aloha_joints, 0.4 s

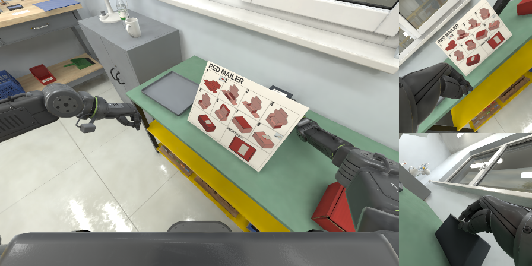R joints 49 45 -78 40 48 43 30, 681 -388 836, 80 26 -54, 52 17 84, 3, tips 13 33 105, 20 48 106, 6 50 106, -8 34 56, -18 32 50. L joints 94 77 -102 122 99 -42 -10, 440 217 956, -3 -13 -99, -64 76 -8, 0, tips 12 -47 100, 18 -40 105, 4 -41 105, -10 -42 102, -23 -44 92. Torso joints 701. Base. Head 0 54. Camera 125 0 1361, 58 0 -81, 0 -100 0
[1.639, 1.352, -1.781, 2.126, 1.728, -0.727, -0.171, 0.00, 0.012, -0.047, 0.100, 0.018, -0.040, 0.105, 0.004, -0.041, 0.105, -0.010, -0.042, 0.102, -0.023, -0.044, 0.092, 0.859, 0.785, -1.353, 0.707, 0.841, 0.756, 0.524, 0.04, 0.013, 0.033, 0.105, 0.020, 0.048, 0.106, 0.006, 0.050, 0.106, -0.008, 0.034, 0.056, -0.018, 0.032, 0.050, 0.701, 0.000, 0.000, 0.000, -0.001, 0.949]

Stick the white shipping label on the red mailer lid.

[1.639, 1.351, -1.781, 2.126, 1.727, -0.728, -0.170, 0.00, 0.017, -0.070, 0.083, 0.015, -0.021, 0.095, 0.004, -0.031, 0.099, -0.010, -0.043, 0.102, -0.023, -0.044, 0.092, 0.861, 0.779, -1.355, 0.698, 0.839, 0.758, 0.528, 0.00, 0.015, 0.050, 0.097, 0.017, 0.034, 0.101, 0.005, 0.038, 0.101, -0.008, 0.034, 0.053, -0.017, 0.033, 0.048, 0.701, 0.000, 0.000, 0.000, -0.003, 0.948]
